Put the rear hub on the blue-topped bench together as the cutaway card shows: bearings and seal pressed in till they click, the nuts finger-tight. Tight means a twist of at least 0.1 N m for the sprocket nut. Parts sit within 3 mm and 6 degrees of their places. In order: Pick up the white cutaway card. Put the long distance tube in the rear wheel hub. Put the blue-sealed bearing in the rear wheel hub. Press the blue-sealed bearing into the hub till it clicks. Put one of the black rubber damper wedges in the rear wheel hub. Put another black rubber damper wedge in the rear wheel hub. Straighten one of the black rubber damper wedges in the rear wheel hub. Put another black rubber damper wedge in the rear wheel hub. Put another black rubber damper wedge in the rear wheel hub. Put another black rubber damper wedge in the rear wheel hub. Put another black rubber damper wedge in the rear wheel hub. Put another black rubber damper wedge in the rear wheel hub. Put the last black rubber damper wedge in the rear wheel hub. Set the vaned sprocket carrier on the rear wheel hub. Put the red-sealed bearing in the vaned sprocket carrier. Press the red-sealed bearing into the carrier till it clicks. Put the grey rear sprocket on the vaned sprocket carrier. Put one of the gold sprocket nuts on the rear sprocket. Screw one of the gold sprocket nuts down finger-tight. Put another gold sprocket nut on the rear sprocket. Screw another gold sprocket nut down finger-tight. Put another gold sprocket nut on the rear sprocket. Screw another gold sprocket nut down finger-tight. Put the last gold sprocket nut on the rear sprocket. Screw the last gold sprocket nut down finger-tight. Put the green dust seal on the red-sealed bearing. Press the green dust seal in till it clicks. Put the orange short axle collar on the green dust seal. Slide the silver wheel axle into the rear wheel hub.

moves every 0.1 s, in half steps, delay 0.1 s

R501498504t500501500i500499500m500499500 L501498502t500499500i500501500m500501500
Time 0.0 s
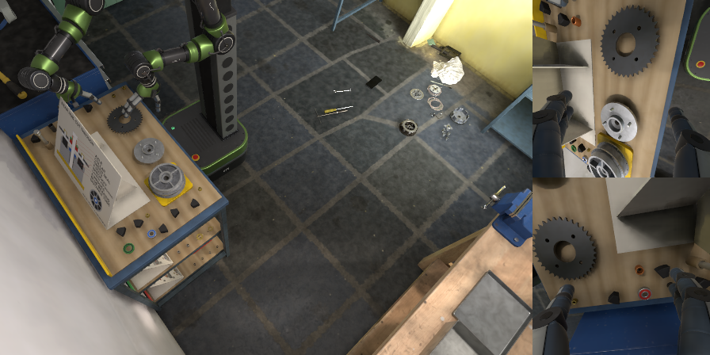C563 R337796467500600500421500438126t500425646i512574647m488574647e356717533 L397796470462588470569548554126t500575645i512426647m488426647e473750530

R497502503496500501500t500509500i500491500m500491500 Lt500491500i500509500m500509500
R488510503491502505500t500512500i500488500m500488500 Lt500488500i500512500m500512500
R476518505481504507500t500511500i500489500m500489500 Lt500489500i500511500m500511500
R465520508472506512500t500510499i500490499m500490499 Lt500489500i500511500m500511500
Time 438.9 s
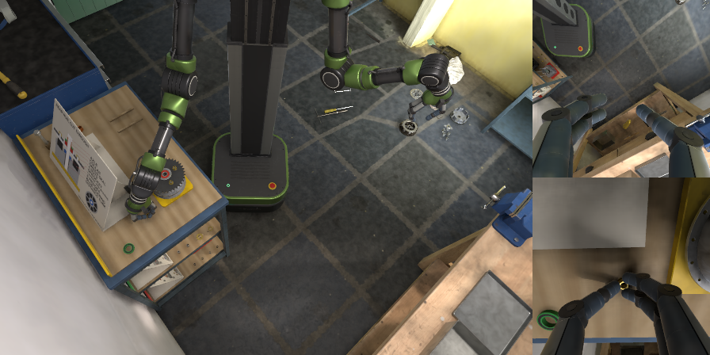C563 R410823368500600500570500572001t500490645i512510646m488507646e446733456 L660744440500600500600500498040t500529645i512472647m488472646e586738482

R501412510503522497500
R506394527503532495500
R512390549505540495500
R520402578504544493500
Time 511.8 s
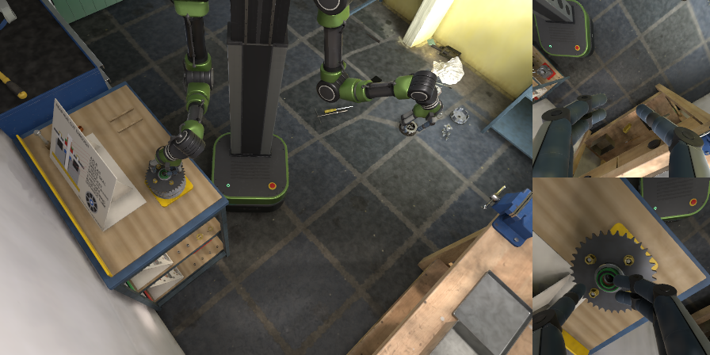C563 R433796402486599503599514502044t500444646i512505643m488505643e457758486 L660761440500600500600500498040t500529645i512472647m488472646e586756482

R454502505493500483500t500511500
R474506503t500512500m500502500
R490510503t500512500
R499512502t500512500
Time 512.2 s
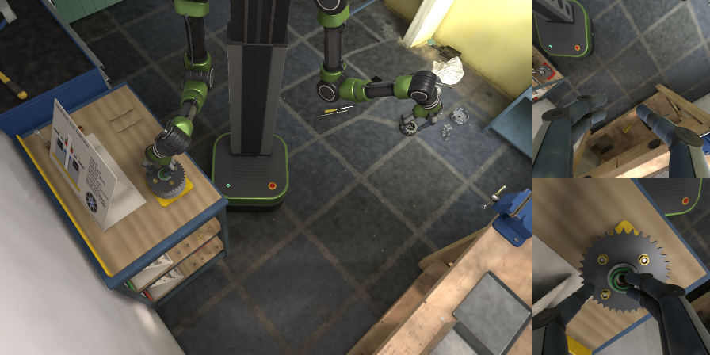C563 R427797402495600500600505502038t500459646i512514647m488514647e457758487 L660761440500600500600500498040t500529645i512472647m488472646e586756482

R501514502t500512500 L501500502
R501514502t500512500
Rt500513499
R498510501t500513500
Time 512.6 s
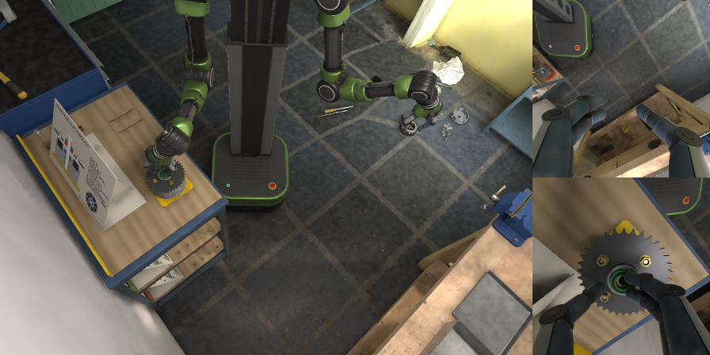C563 R427798402494600500600506502022t500473646i512513646m488512646e457758487 L660761440500600500600500498040t500529645i512472647m488472646e586756482

R496502501t500503499i500499500m500499500
R496494501t500508496i500493498m500494498
R496486501t500515493i500488496m500488496
R498480501i500489496m500489496
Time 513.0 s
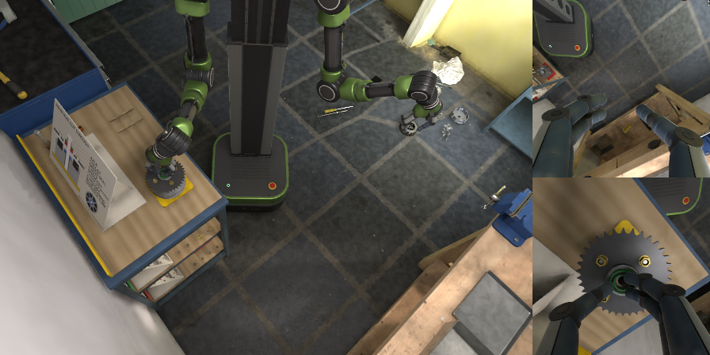C563 R427798402495600500600505502012t500482644i512511645m488511645e457758487 L660761440500600500600500498040t500529645i512472647m488472646e586756482

R499482502t500508497
Rt500490505i500510504m500510504
Rt500491505i500512504m500512504
Rt500493505
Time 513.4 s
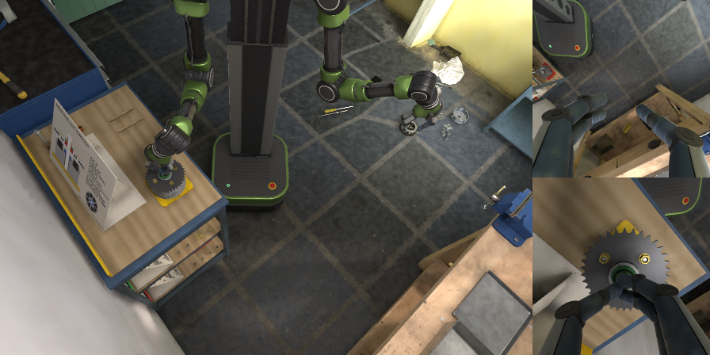C563 R427795402494600500600506502000t500492641i512504643m488504643e457758487 L660761440500600500600500498040t500529645i512472647m488472646e586756482

hold
Ri500502501m500502501
hold
R494496510t500493500i500507500m500507500
